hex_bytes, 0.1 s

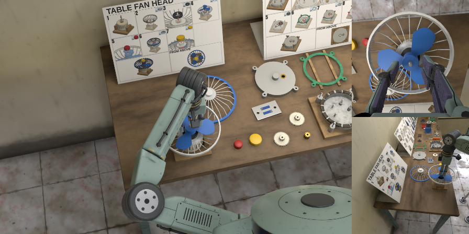R 25 1330 708, 0 100 0, -99 0 -14, 49. Base. Camera 1488, -1 88 48, 100 2 0

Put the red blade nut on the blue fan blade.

83175E7928017FE6D69F6800800800
